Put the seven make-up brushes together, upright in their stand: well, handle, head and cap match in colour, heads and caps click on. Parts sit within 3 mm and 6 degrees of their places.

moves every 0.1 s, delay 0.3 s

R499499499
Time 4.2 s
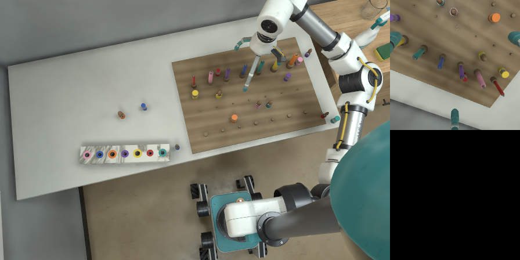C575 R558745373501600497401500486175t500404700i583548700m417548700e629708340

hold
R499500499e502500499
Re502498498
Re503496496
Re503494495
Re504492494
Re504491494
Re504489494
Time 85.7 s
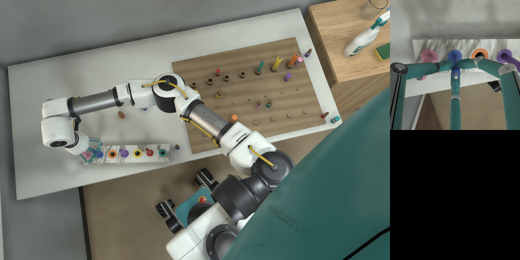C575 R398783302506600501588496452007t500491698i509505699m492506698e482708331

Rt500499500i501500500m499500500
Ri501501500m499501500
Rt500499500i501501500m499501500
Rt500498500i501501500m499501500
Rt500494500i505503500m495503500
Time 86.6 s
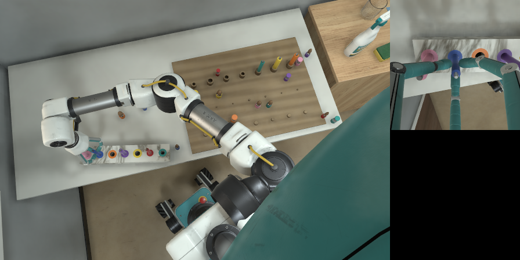C575 R398783302506600501588496452019t500485698i514508699m486509699e482708331

R500496498t500499500
R500494498
R500490498
R501488498
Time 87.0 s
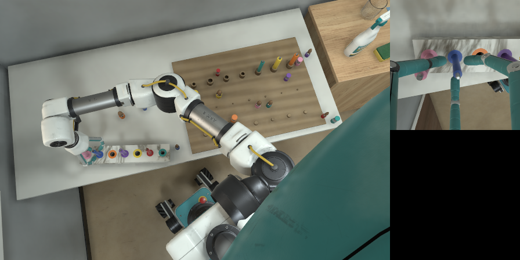C575 R398783302506600501588496452032t500478699i519511699m480512700e482708331

R501484499
R501482499
R500480499
R500479499
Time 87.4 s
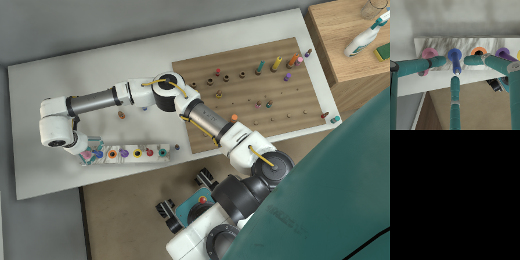C575 R398780302506600502588496452033t500477699i519511699m480512700e482706332

R500484499
hold
hold
hold
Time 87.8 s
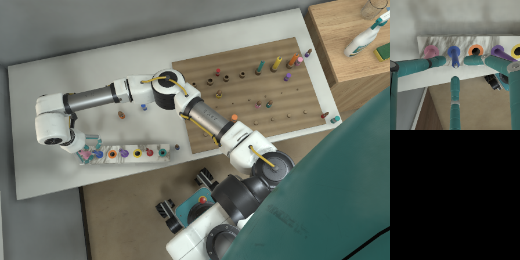C575 R398773302506600502588496452033t500477699i519511699m480512700e481703333

R501492499
R503485500
R512477505
R523476512t500497500i503502500m497501499
R538481521t500495500i504502500m496502499
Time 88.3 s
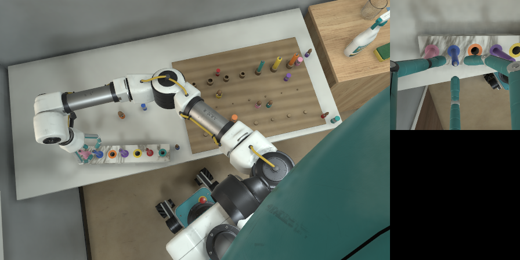C575 R398772302506600501588496452033t500477699i519511699m480512700e482701333

R548489527i504502500m496502500
R555495530
R557497530
R557498530500500500500
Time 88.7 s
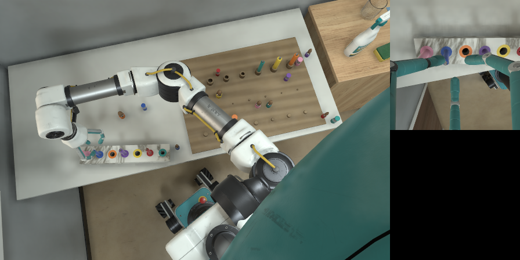C575 R407765307505600502588496452040t500473699i522513699m477513699e491699342

R557499531
R557499532
R557499532
R557499532
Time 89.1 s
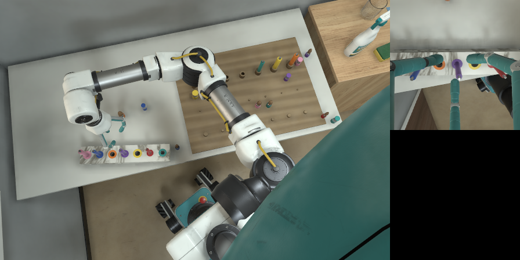C575 R426764318504600502588497452043t500472699i524514699m476514700e511700353

R557499531500500500500
R557500531
R557500531
R557501530
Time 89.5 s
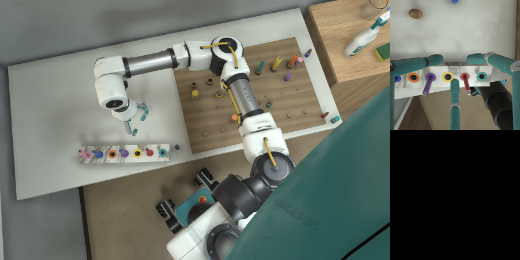C575 R446764329504600502588497452043t500472699i524514699m476514700e532700360

R556500530
R557499530
R557499530500500500500
R558499530
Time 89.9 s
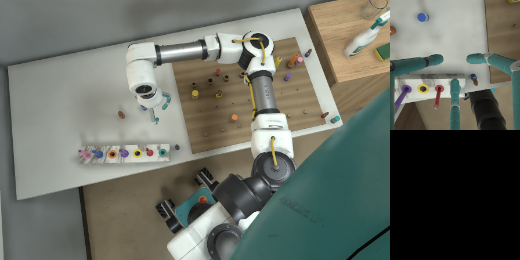C575 R466764339503600502588498452043t500472699i524514699m476514700e555700361

R557499531
R557499533501500500500
R557499533
R557500532
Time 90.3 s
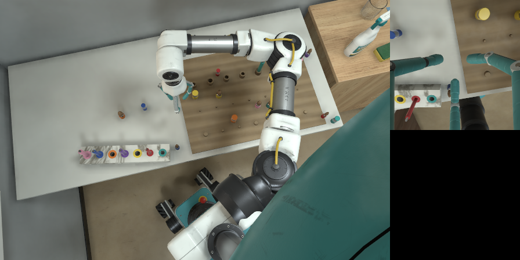C575 R486764350503600502588498452043t500472699i524514699m476514700e578698357

R556499531500500500500e555486473
R557499531
R557498531
R557499531501500501500
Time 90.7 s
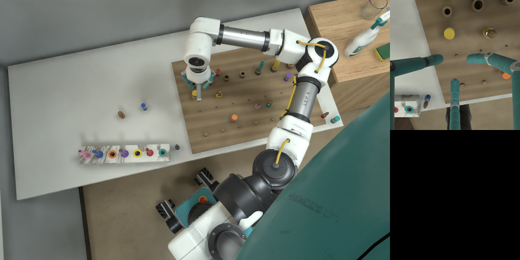C575 R506765361502600502588499452043t500472699i524514699m476514700e598695349

R556499532
R556499532
R556499531
R557498530
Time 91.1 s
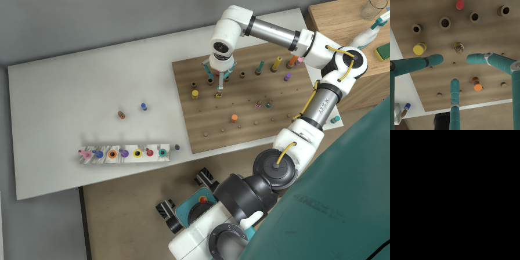C575 R526765372502600502588500452043t500472699i524514699m476514700e613690338

R558498530
R558498530
R556500530
R549505527
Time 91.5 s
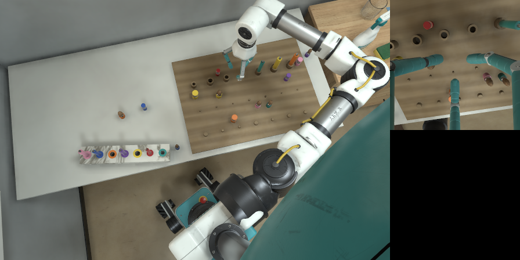C575 R546765382501600502588500452043t500472699i524514699m476514700e622687329

R540511523
R527515515501500500500
R515516508
R506512502
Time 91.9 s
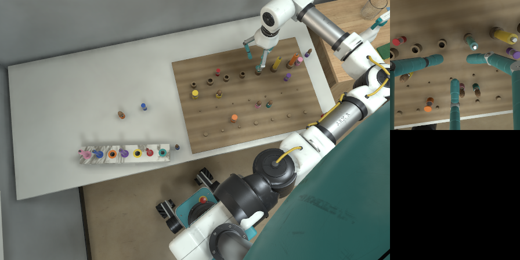C575 R565766392501600502588500452043t500472699i524514699m476514700e626685324

hold
hold
hold
hold
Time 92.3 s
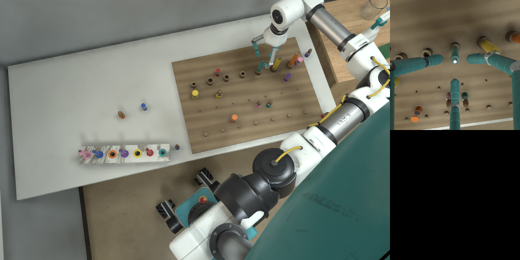C575 R570771396501600503588500452043t500472699i524514699m476514700e627685323

hold
hold
R499497498
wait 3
R499502499
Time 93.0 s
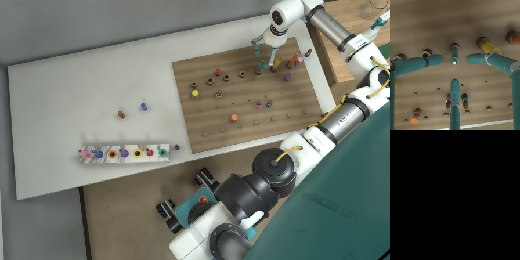C575 R570771396501600503588500452043t500472699i524514699m476514700e627685323

R499506499
R499511498
R499514498
R500516499
R500517499
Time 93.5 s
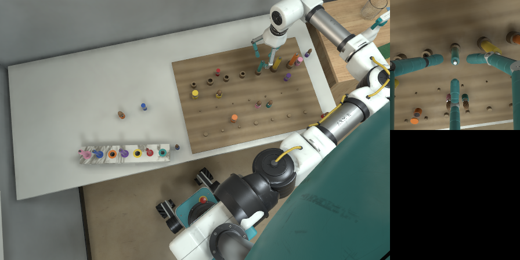C575 R570772396501600503588500452043t500472699i524514699m476514700e626685324

R500517499
R499517499t500502500i498499500m503499500
R499514498t500504500i496498500m505498500
R500511498t500504500m504497500
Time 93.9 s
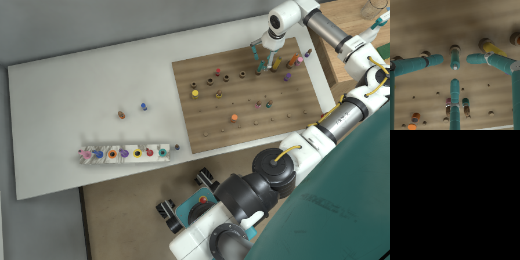C575 R570778396501600503588500452043t500472699i524514699m476514700e626686325

Rt500504500i496498500m504497500
Ri497498499m504497499
Rt500513496i484491494m517491494
Rt500501500i498499500m503499500
